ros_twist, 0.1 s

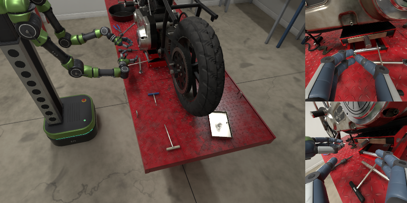R 668 -10 871, 62 78 -10, 74 -62 -24, 92, tips 0 -55 146, 12 54 147, -12 54 147. L 692 119 887, 90 6 -43, -7 -96 -27, 0, tips 0 6 144, 12 -14 147, -12 -8 147. Base. Camera 483 -1416 1906, 18 63 -76, 97 -24 2

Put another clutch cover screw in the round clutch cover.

right_twist: {linear: {x: 0.000, y: 0.000, z: 0.000}, angular: {x: 0.00, y: 0.00, z: 0.00}}
right_gripper: {position: 0.093}
right_thumb: {thumb_x: 0.000, thumb_y: 0.000, thumb_z: 0.000}
right_index: {index_x: 0.000, index_y: 0.000, index_z: 0.000}
right_middle: {middle_x: 0.000, middle_y: 0.000, middle_z: 0.000}
left_twist: {linear: {x: -0.009, y: -0.044, z: 0.090}, angular: {x: 0.31, y: -0.62, z: -0.08}}
left_gripper: {position: 0.000}
left_thumb: {thumb_x: 0.000, thumb_y: 0.000, thumb_z: 0.000}
left_index: {index_x: 0.000, index_y: 0.000, index_z: 0.000}
left_middle: {middle_x: 0.000, middle_y: 0.000, middle_z: 0.000}
cmd_vel: {linear: {x: 0.000, y: 0.000}, angular: {z: 0.00}}
